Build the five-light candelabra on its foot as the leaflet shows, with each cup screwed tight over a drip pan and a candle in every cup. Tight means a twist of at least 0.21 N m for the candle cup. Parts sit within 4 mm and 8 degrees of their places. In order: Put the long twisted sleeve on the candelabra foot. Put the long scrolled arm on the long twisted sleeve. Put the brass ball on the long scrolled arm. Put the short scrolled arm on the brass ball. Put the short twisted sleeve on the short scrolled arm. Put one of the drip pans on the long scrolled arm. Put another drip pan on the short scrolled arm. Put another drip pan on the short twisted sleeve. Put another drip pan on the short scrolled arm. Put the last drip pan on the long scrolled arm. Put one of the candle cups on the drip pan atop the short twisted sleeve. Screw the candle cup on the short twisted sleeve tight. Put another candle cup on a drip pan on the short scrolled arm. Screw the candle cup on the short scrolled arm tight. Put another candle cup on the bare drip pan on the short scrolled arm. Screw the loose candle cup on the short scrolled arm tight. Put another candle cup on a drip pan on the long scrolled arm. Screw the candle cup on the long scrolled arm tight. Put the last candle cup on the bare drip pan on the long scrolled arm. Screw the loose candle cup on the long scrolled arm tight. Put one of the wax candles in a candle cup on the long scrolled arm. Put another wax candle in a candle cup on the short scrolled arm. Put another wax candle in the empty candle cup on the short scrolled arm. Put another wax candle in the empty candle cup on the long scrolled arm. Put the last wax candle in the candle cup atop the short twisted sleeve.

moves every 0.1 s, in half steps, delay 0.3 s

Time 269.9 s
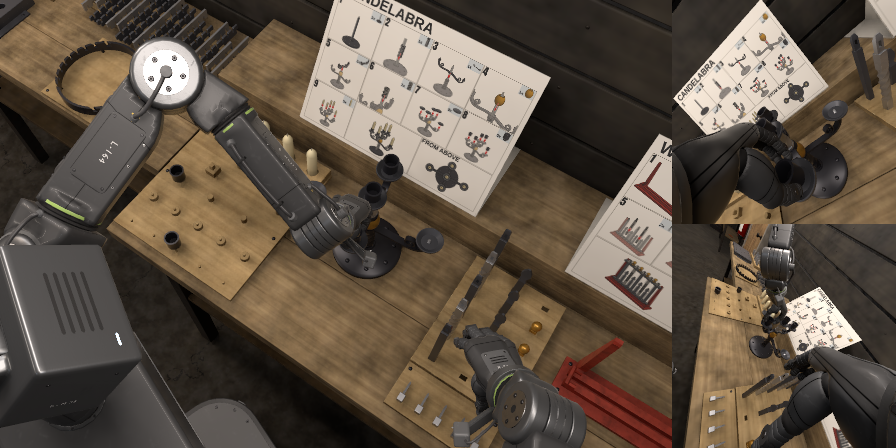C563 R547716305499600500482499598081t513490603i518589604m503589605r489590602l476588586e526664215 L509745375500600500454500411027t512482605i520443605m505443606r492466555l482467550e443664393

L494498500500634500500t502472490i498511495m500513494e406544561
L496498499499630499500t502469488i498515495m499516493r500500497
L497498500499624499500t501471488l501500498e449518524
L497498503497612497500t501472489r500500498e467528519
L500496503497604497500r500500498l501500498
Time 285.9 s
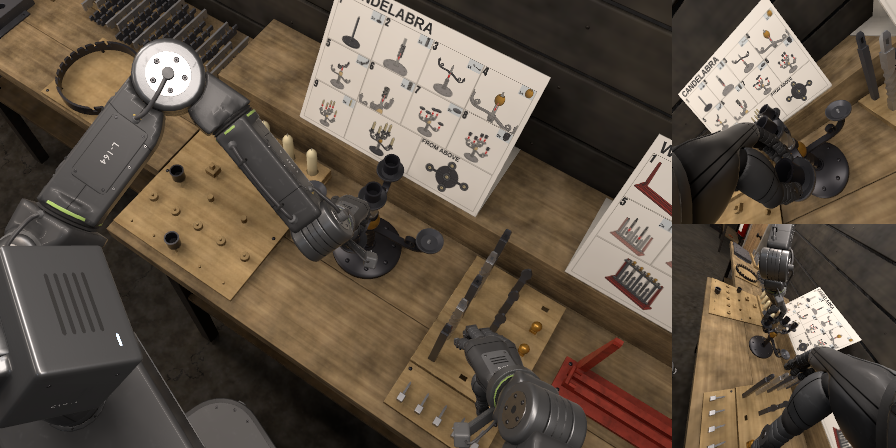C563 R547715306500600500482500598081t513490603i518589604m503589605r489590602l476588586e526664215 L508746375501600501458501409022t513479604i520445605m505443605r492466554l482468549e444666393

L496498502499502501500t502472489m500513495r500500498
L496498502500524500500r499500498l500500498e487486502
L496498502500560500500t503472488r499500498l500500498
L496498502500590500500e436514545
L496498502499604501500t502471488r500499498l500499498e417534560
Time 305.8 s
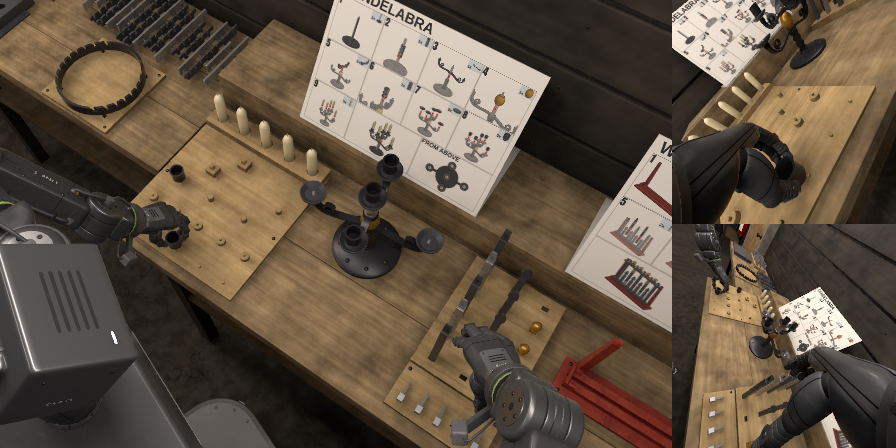C563 R546715306500600500482500598081t513490603i518589604m503589605r489590602l476588586e526664215 L419788394500600500417500444022t512478604i521443605m505443605r492465547l482466543e345693387

L515436510
L534428525
L558428540
L580434552
L596440558
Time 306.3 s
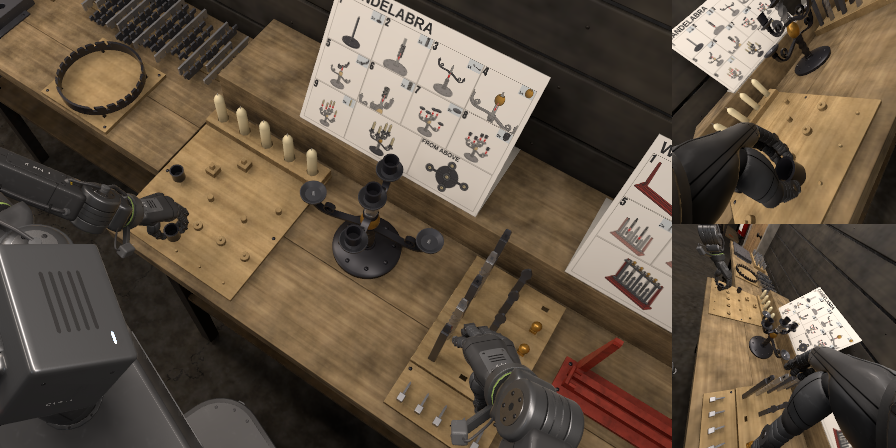C563 R546715306500600500482500598081t513490603i518589604m503589605r489590602l476588586e526664215 L421777396500600500417500444022t512478604i521443605m505443605r492465547l482466543e343687385

L604446558500498500500
L604450549500488500500
L600454538501476499500
L598460525501464499500
L597464517501458499500
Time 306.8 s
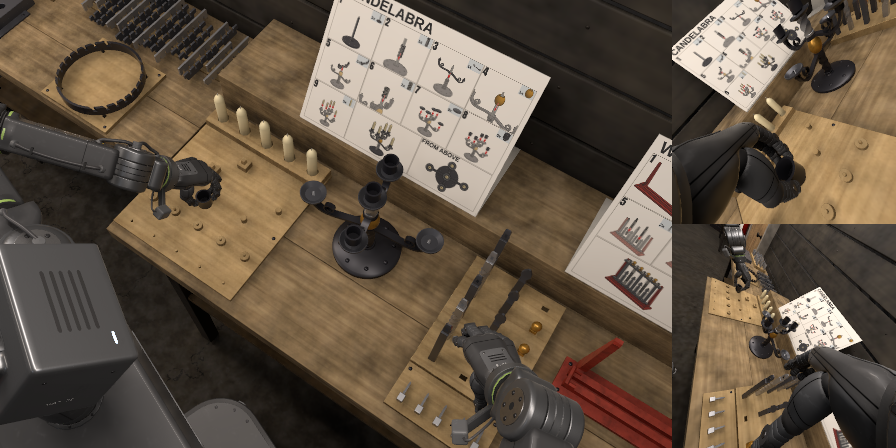C563 R546715306500600500482500598081t513490603i518589604m503589605r489590602l476588586e526664215 L441765408499600500418499442022t512478604i521443605m505443605r492465547l482466543e353691395

L598468510501454499500
L598470504501454499500e623530548
L592474496503458500500e623522539
L587476486501462499500e627492532
L584480481501462499500e636442527
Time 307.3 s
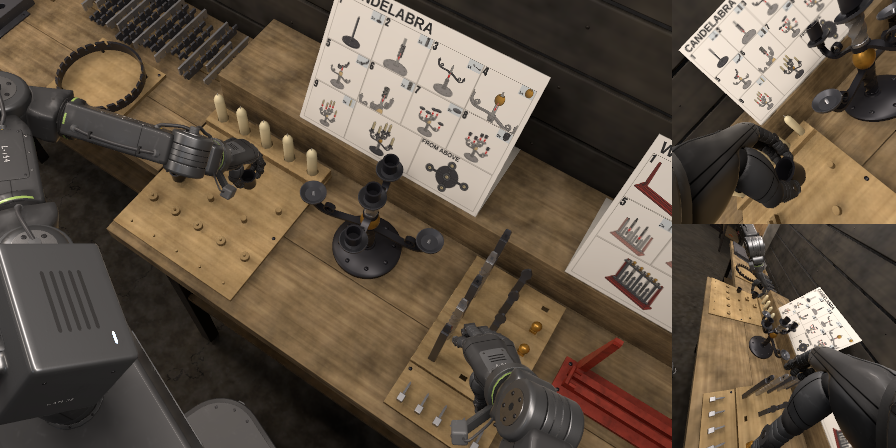C563 R546715306500600500482500598081t513490603i518589604m503589605r489590602l476588586e526664215 L463757412500600499439499420022t512478604i521443605m505443605r492465547l482466543e375700407

Re501502501 L588480479501460499500e655400515
L585480482504462501500e657394498
L577486485504470501500e634418485
L557492487503480500500e597450481
L532496491
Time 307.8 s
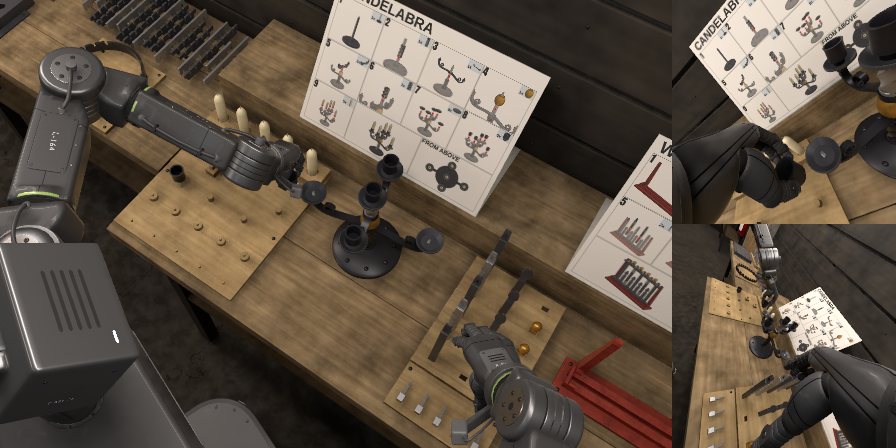C563 R546715306500600500482500598081t513490603i518589604m503589605r489590602l476588586e526665215 L483754408501600499465499406022t512478604i521443605m505443605r492465547l482466543e406688411

L510498495
hold
hold
hold
L499500499
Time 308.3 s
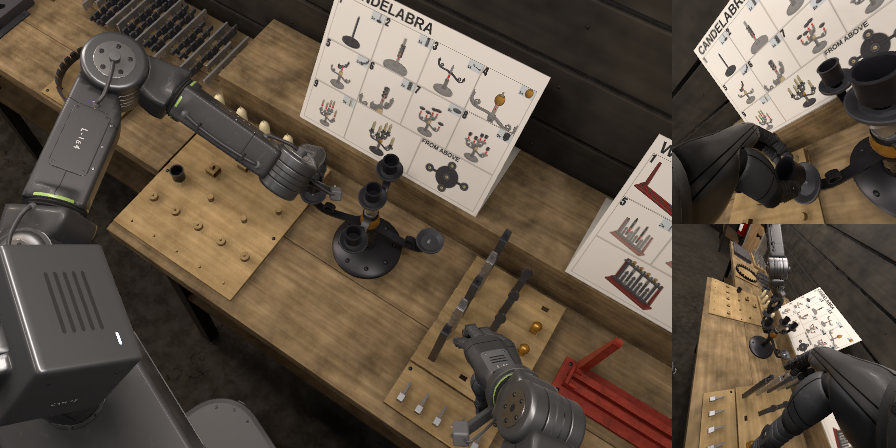C563 R546715306500600500482500598081t513490603i518589604m503589605r489590602l476588586e526665215 L491753406500600500474500403022t512478604i521443605m505443605r492465547l482466543e418682409

L497504497
L496510499e507498498
L494512498501500499500e507496498
L496512499e507496498
L496512499e507498498
L497512500e511498497
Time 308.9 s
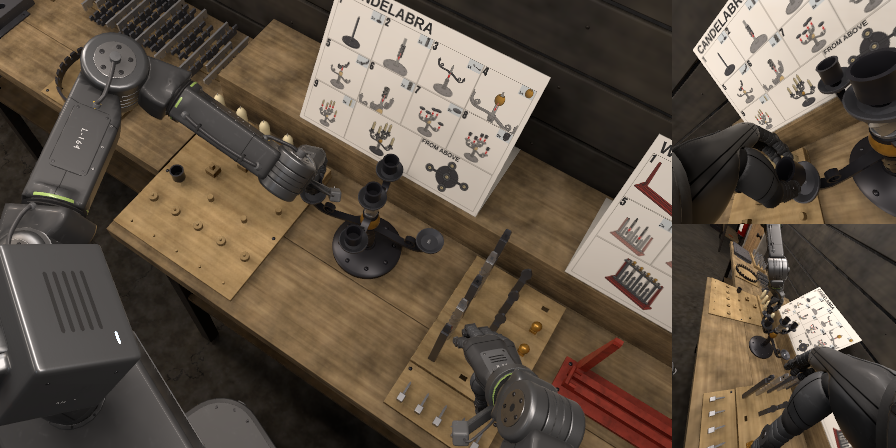C563 R547715306500600500482500598081t513490603i518589604m503589605r489590602l476588586e526665215 L491754406501600500474501404022t512478604i521443605m505443605r492465547l482466543e418682409

L497508500
L499504499
L499498499
hold
hold
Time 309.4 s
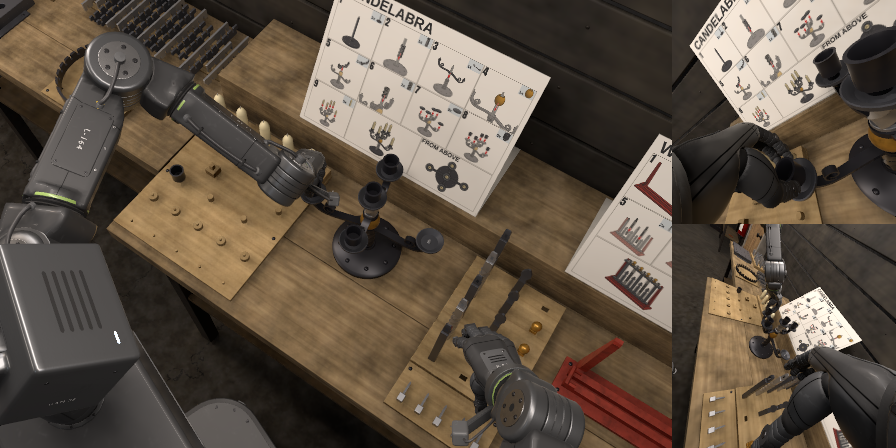C563 R546715306500600500482500598081t513490603i518589604m503589605r489590602l476588586e526665215 L490757406501600501474501403022t512478604i521443605m505443605r492465547l482466543e419681409

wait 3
L499500499500546500500
L499500499500594500500t503472489i497515495m500512495r500499500l500499500
L496500499500626500500t504471488i497516495m500513495e395522516
L494498500501634501500t505469487i497518494m500516494e393530512
L494500500500626500500
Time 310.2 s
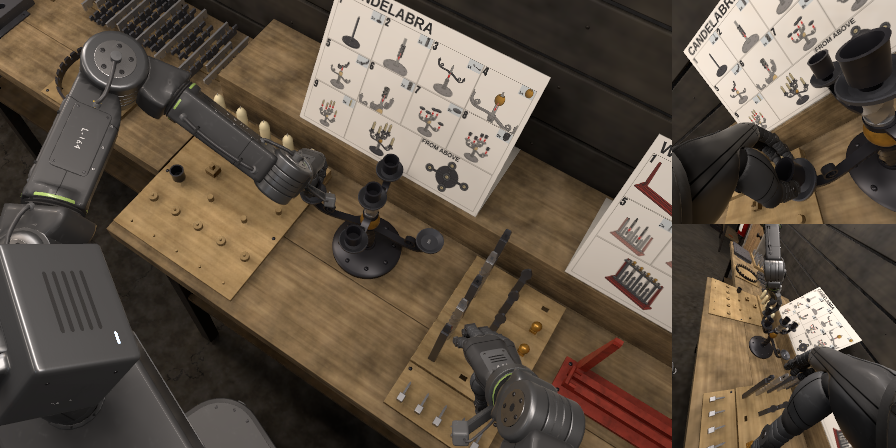C563 R547715306499600500482499598081t513490603i518589604m503589605r489590602l476588586e526665215 L490757406501600500452501412022t511478604i520444605m505443605r492464547l482466543e414681410

L496500502501616499500
L497500500500606497500
L499500501500598497500e497504500
L499500504500594497500
L499500504500598500500t502470487
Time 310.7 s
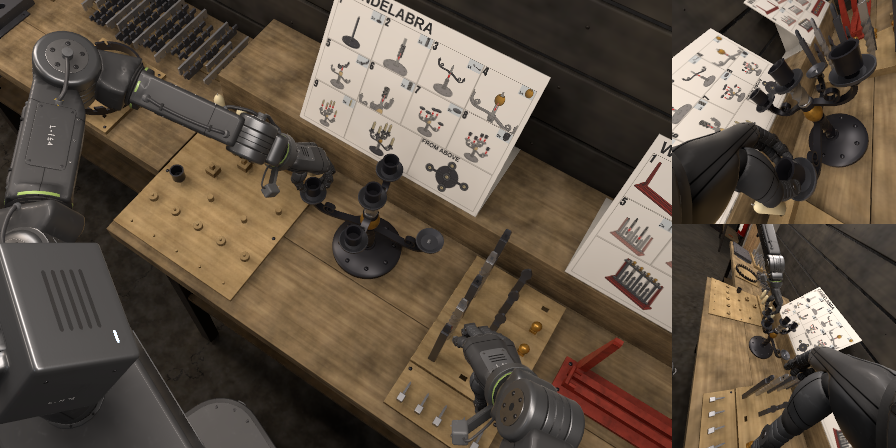C563 R547715306500600500482500598081t513490603i518589604m503589605r489590602l476588586e526665215 L490757406499600501400499494022t513477604i520443605m504443605r492464547l482465543e399683411

L499500501500614500500
L499500501497628500500t500471488m500514494
L499500501496636499500
L500500500496616499500t499483495i499510497m500508497
L501502499t500499500i500501500m500501500
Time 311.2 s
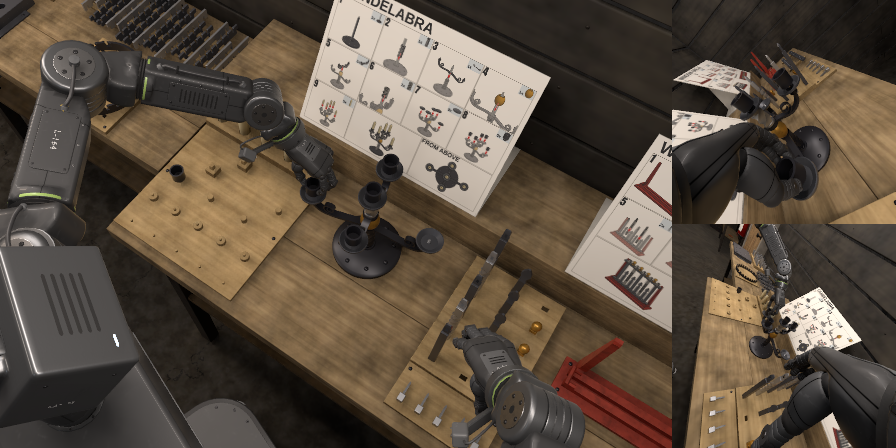C563 R547715306500600501482499598081t513490603i518589604m503589605r489590602l476588586e526665215 L490757407499600502421498562022t514477604i520443605m504443605r492464547l482465543e404691412

L500502497497506503500t500501500i500499500m500499500e518500497
L499502499497442503500t500501500i499499500m500498500e461486505
L497500497499396501500t499501500i499498500m500498500
L496500499500372500500t500502500i500498500m500497500
L496496496501370499500t499507500i500495500m500495500r500500501l500501502e438452501
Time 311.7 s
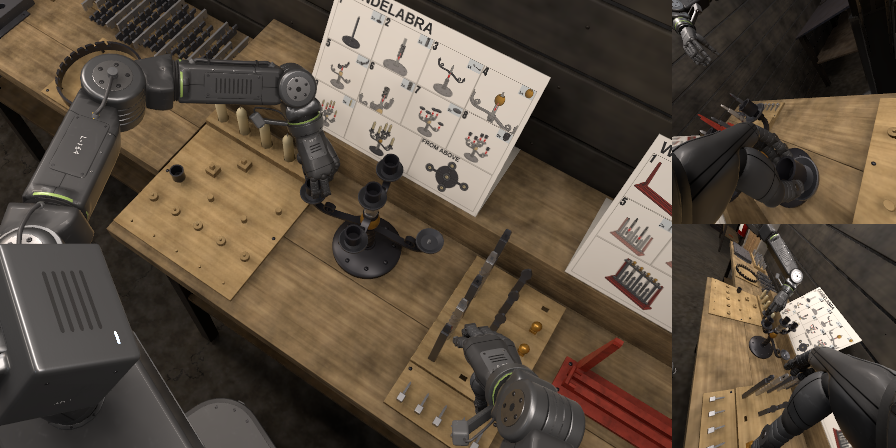C563 R547715306500600500482500598081t513490603i518589604m503589605r489590602l476588586e526664215 L491757407499600500442499582026t515480605i520440606m504441605r492464547l482465543e412694411

L497496495500382497500t499505500i500495500m501496500r500502505l500501503
L499496492498394496500t499503500r500501504l501502503e476464497
L499498492497396497500i500501500r500503504l501501504e484504500
L501496496500390497500t499500500r500502503
L501494501501378496500l500500502
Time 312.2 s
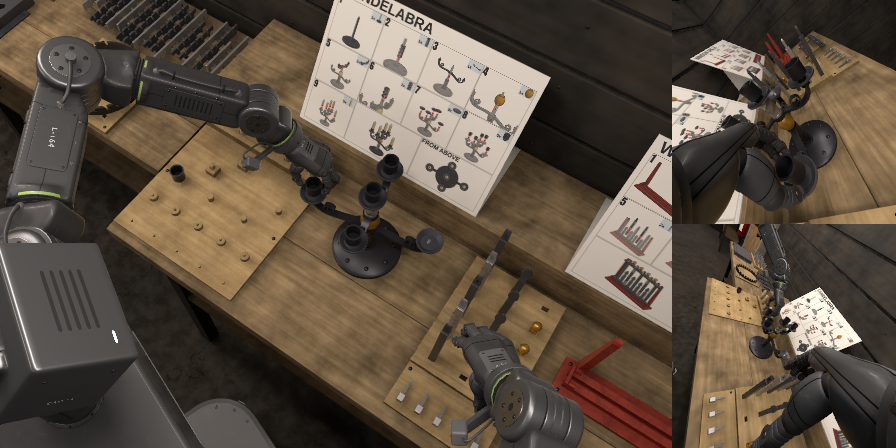C563 R546715306500600500482500598081t513490603i518589604m503589605r489590602l476588586e526665215 L490757407498600501401498512037t514485605i520435606m505437605r492465551l482467546e399685411

L501494501504370496500l500500502
L503496500503364497500t500495500i500506500m500505500r500499502
L501496499504362498500e603500492
L501498499503384500500t500495500i500506500m500505500e607468485
L499496499504428501500t500495500i500505500m500505500e581456484
